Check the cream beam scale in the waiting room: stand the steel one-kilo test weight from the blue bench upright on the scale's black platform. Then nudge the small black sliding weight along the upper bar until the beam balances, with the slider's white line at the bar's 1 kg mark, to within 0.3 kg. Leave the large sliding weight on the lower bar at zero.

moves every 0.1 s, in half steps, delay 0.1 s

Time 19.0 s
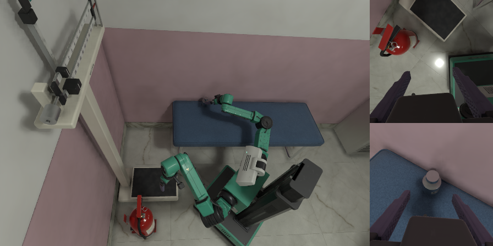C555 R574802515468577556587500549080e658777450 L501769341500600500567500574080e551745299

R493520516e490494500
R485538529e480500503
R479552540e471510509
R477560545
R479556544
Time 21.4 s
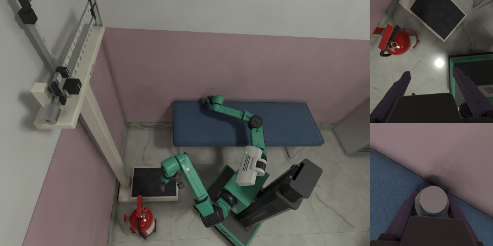C555 R565823531468577556587500549051e644781453 L501769341500600500567500574080e551745299

R502492500500500500490
R502482498500500500490
R499464494
R493440485
R490438479e494474491
R492450479
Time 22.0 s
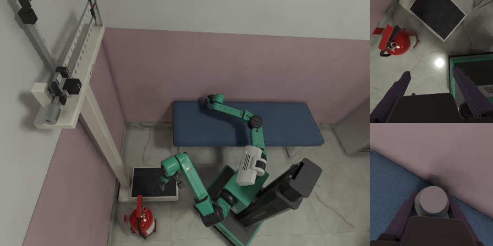C555 R565817529469577556587500549051e644778452 L501769341500600500567500574080e551745299

R495468483
hold
hold
hold
R493490485502498500500
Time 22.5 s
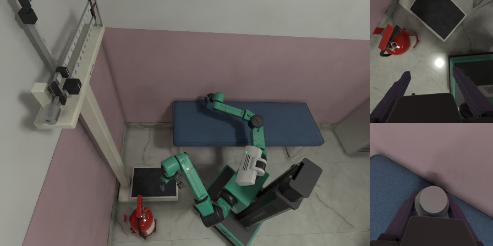C555 R564813527469577556587500549051e644776451 L501769341500600500567500574080e551745299

R487490470502496500500
R472490446500492500500
R460492426500488502500
R451490409500486502500e503490495
R448490402500484500500e493486495
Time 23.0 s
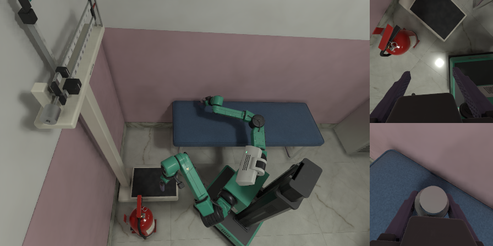C555 R556813514464576554583500555051e646775451 L501769341500600500567500574080e551745299

R448492400500484500500e487484494
R448492400500484500500e483482493
R448492400500484500500e477484494
R445492398500484500500e470486493
R448492400498484500500e466484490 L498494498503498504500
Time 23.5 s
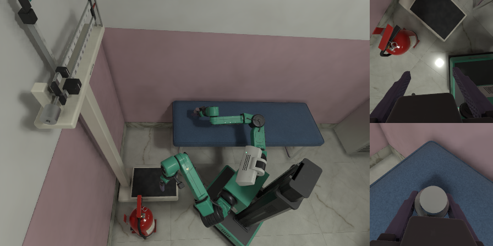C555 R543812490458576549575500566051e643772450 L501769341500600500567500574080e551745299

R448492400498484500500e463482488 L492490501504498509500e495504497
R448492400500484500500e459482487 L483480505507496517500e492506489
R448492400500484502500e454484484 L475472508512494522500e492508487
R448492402500484502500e454486482 L472466511515492526500e494508487
R450492401500484500500e449486478 L468462512515490530500e494508487
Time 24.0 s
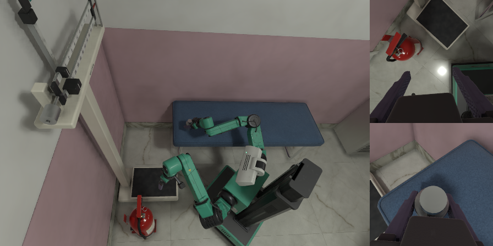C555 R527812459450577541564500577051e629767445 L496765342486599507564504577080e550747296

R450492401500484500500e447488475 L466460512516490532500e496508487
R450492401500484502500e446490471 L466460512516490532500e500506488
R450498401500484502500e446492469 L468458512516490532500e504504489
R450504403500484500500e443498467 L468458512516490532500e500506488
R451516405500482500500e443504467 L468458512515492530500e494510487
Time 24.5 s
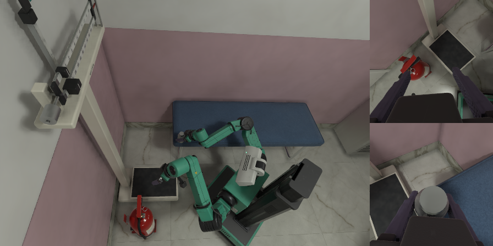C555 R514813435445577534553500585051e617764438 L487755346460590516555509583080e550748293

R453528409500480502500e448510469 L468456512515492530500e494508489
R459542416500480502500e450520472 L468456512516490532500e494510489
R464558423498480500500e453528476 L470456511514490532500e490514488
R468572435498480500500e458534481 L470456511514490532500e490512490
R474582446500482502500e461542487 L470456511516490532500
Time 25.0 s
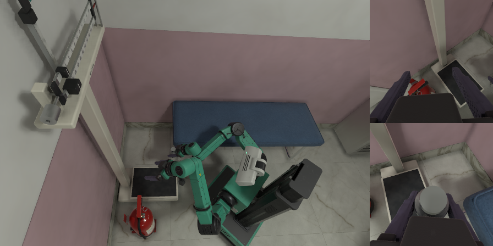C555 R499827408440577522535500594051e600771429 L477743349432570523543512590080e548751290

R481588459500482502500e468544491 L470454511516490532500
R486594468500482500500e473550495 L469454510516490532500
R492598477500484500500e475556498 L471452509516490532500
R495600481500484500500e477562498 L471452509516492532500
R495600485500484500500e481562495 L473452511516492532500
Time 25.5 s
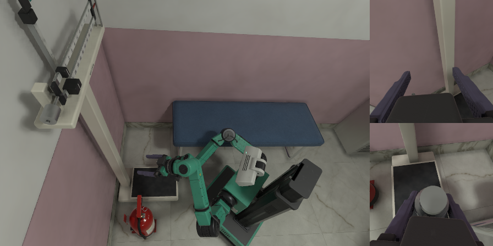C555 R494851398437577513520500598051e593782427 L468732352415547524531510594080e548752288

R496602487500484500500e484564493 L473454509514490532500
R497602484500484502500e488582492 L473454509514490532500e496504501
R497600482500486502500e497602494 L473454509516490532500
R497600484500486500500e502606486 L475456508515492530500
R498600488500486500500e506602475 L479462506513492526500
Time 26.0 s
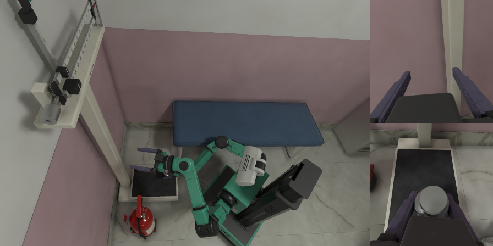C555 R491881392436576504506500600051e589804424 L460720354403516520521504598080e547753289

R501588492e513592469 L486472502507494519500
R506572499e511572468 L494480503504498513500
R506548501e508546474
R505528503e505530483
R504516501500498500500e504522487
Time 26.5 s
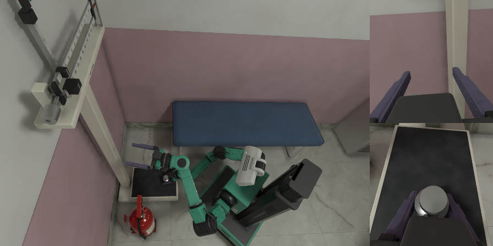C555 R491904390435576500500500600051e591826416 L455714356401500516516500599080e545753290

R504512501e502516489
R504504501 L504496499
hold
hold
hold
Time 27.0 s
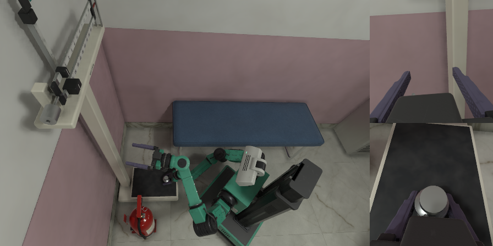C555 R491907390435576499499500600051e592829413 L456713355401500516516500599080e545753290

hold
L504496499
L506494499
hold
hold
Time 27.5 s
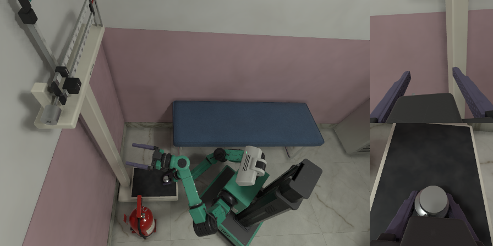C555 R491907390435576499499500600051e592829413 L456713355401500516516500599080e545753290

hold
R502502502500500500529
hold
hold
hold
